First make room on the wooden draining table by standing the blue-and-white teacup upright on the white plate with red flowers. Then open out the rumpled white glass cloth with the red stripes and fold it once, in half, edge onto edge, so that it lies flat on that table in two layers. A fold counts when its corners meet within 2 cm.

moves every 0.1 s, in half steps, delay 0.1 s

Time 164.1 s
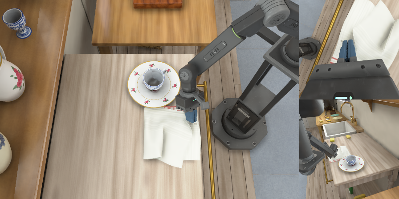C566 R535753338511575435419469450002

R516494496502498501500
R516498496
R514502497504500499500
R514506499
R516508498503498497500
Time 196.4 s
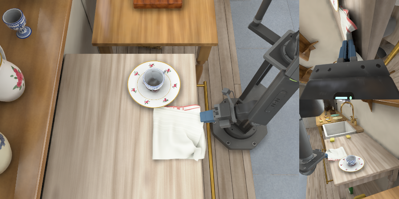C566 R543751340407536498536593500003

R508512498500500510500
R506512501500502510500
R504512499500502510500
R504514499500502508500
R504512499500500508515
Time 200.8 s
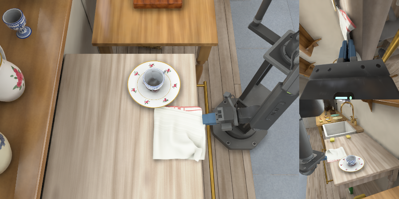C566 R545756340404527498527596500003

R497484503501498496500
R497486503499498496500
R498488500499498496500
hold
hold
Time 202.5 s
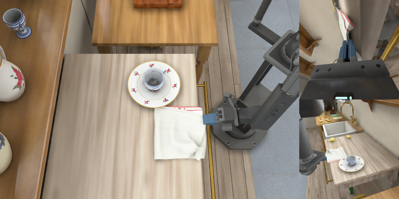C566 R546758340403526499526597500003

hold
hold
hold
hold
hold
R501500504
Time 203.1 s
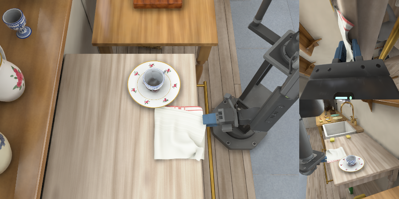C566 R547759340403525499525597500020

R502500508500502500500
R500500510
R499500513
R499500515
R502500516
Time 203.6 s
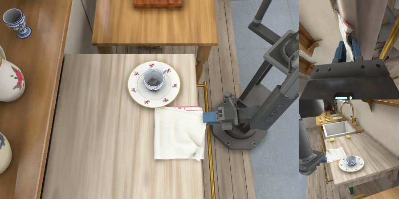C566 R547759342403525500525597500020

R502500516500502500500
R501500514
R501500514
R501502512
R501502512
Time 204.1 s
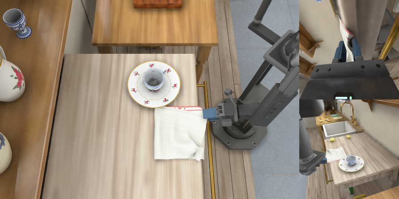C566 R547759346403525501525597500020

R500500510
hold
hold
R500500500500502500500
hold
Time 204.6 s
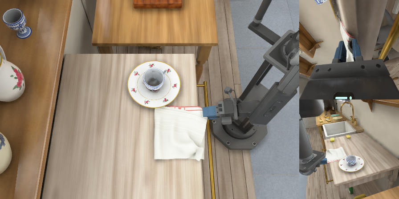C566 R547759348403525501525597500020

hold
R502504500500500502500
R504506499
R504508499499500502500
R503508497499500502500
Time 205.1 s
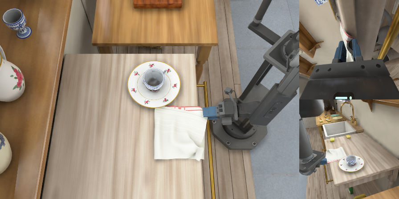C566 R548760348403524502524597500020

R503508497501500504500
R503508497
R504508499500500502500
R504506499
R502504500
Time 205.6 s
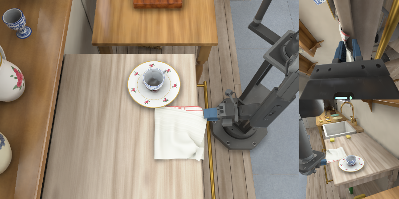C566 R549762347402521502521598500020

hold
hold
R501498494499500504508
R501496485499500506500
R500496482
R498496482501500504500
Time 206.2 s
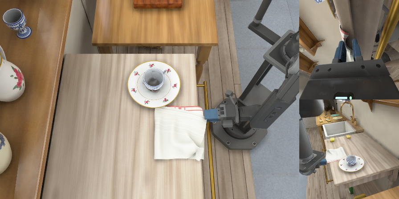C566 R549762346402519502519598499020

R498496482
R500496482
R498496482
R499498486500500500494
R500496492
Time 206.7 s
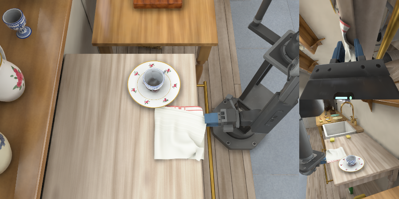C566 R548761341402517502517598500028

R499494496
R500492498
R500492500
R500492500
R500492500
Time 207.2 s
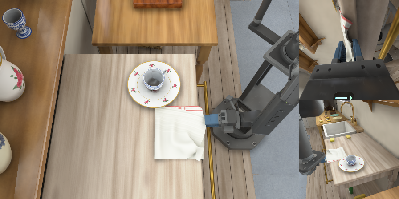C566 R548759340402517502517598500022

R500494502
hold
R500500500
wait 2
R502502500
R502504500500500500478
